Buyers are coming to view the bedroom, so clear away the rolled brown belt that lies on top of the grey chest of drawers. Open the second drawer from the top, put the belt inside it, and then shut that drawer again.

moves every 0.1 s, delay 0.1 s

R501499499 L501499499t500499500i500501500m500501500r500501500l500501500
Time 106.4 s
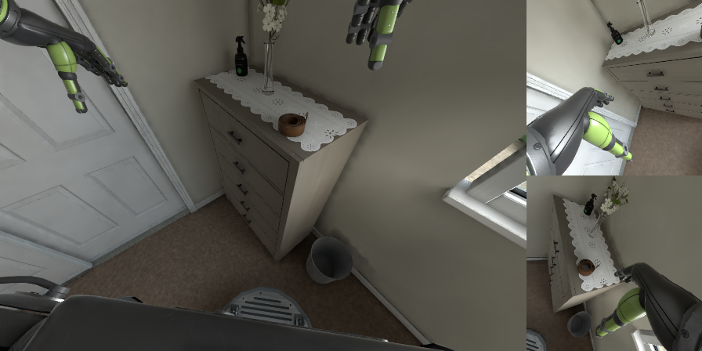C550 R533518326500600500512500599096t515488623i521606624m504606625r487607622l472604602e595500271 L412543343500600500488500401096t515512623i521394624m504394625r487393622l472396602e373520257

R500501501500499500500 L501503500500498497500t500489501i500512501m500512500r500512500l500509505
R499505504500498501500 L501511501501495492500i500513501l500508504
R498509507500497502500 L500521502502492487500t500485501i500514501m500512500r500512500
R497511509500496502500 L500530503503489482500t500487500i500512500m500512500r500512500l501510504
R496513512500496502500 L500535504503487478500t500487500i500512500m500512500r500512500l500513502
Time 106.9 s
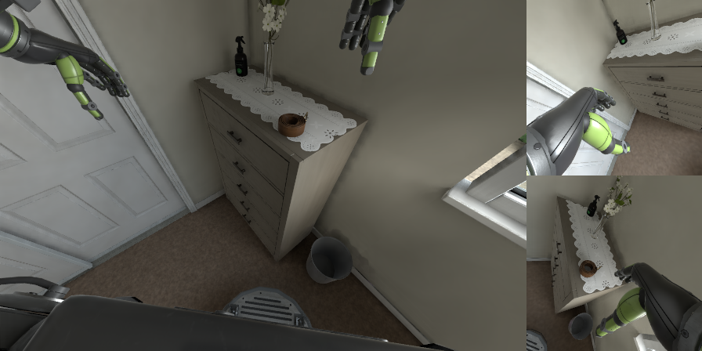C550 R532522329498600500508500600096t515488623i521606624m504606625r487607622l472604602e595502274 L413552345519598503500503400071t515496625i521411626m504409625r488408622l473407608e369532256

R495515514500495502500 L500537505503487477500t500488500i500510500m500512500r500512500l500513501
R496518517500494502500 L501537506502486477500t500488500i500511500m500512500r500512500l500510500
R497519518500494503500 L502537506502486477500t500490500i500510500m500512500r500512500l500508499
R497519519500494503500 L503539507501485477500t500493500i500506500m500505500r500505500l500505500e508569495
R497519519500494503500 L504539507500485477500t500498500i500503500m500504500r500504500l500504500e512558490
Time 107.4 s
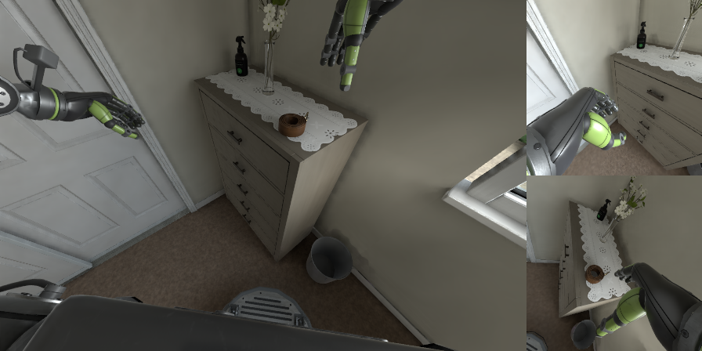C550 R529531339494600499497501600096t515488623i521606624m504606625r487607622l472604602e596509279 L415572349556581517528501404038t515480624i521427626m504427625r488426622l473425609e368570255

R496519518500494503500 L506540507499485477500t500502500i500501500m500501500r500502500
R496518518500493503500 L508541509498485477500t500493499i500506499m500504499
R496520519500493503500 L509543511496485477500t500499500i500502500m500501500
R496519521500493503500 L509542513495485478500t501490498i500505499m500503499
R495519521500493503500 L512542514494486478500t500502500i500497500m500499500
